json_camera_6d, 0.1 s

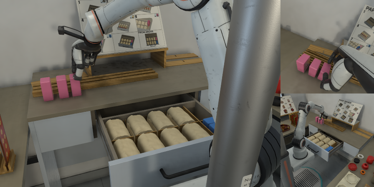R -270 -70 979, -28 88 38, -33 -46 83, 27, tips 24 34 155, 24 100 157, 9 64 89, -14 61 80, -31 59 72. Base. Camera 583, -1 -90 -44
{"arm": {"position": [-0.270, -0.070, 0.979], "rotation": [-0.901, -0.105, -0.420, -0.332, -0.455, 0.826], "gripper": 0.027, "thumb": [0.024, 0.034, 0.155], "index": [0.024, 0.100, 0.157], "middle": [0.009, 0.064, 0.089], "ring": [-0.014, 0.061, 0.080], "little": [-0.031, 0.059, 0.072]}, "base": [0.000, 0.000, 0.000]}

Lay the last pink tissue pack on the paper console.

{"arm": {"position": [-0.270, -0.070, 0.977], "rotation": [-0.901, -0.104, -0.420, -0.332, -0.456, 0.826], "gripper": 0.012, "thumb": [0.024, 0.039, 0.153], "index": [0.025, 0.094, 0.155], "middle": [0.009, 0.064, 0.089], "ring": [-0.014, 0.061, 0.080], "little": [-0.031, 0.059, 0.072]}, "base": [0.000, 0.000, 0.000]}
